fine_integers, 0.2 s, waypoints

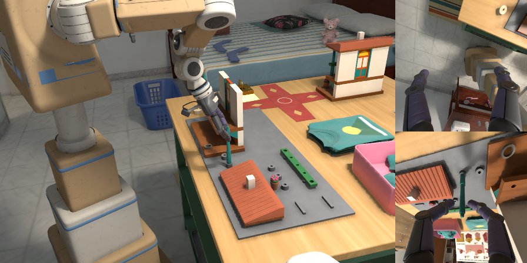R 374 -330 911, 34 -26 -90, 60 80 0, 26, tips 0 -21 146, 0 21 147. L 358 309 1109, 0 0 -100, 0 -100 0, 126, tips 0 75 146, 0 -74 147. Base. Camera -228 -1121 1457, 47 75 -47, 82 -56 -7
37374,-33031,91142,8545,25777,-1959,2572,0,-2136,14610,0,2096,14695,35765,30871,110904,31405,12,-28,12610,0,7457,14601,0,-7408,14653,0,0,0

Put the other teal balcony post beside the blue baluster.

37481,-32674,91114,8545,25776,-1958,2591,0,-2213,14600,0,2086,14699,35756,30866,110899,31409,13,-15,12610,0,7458,14601,0,-7407,14653,11,16,0
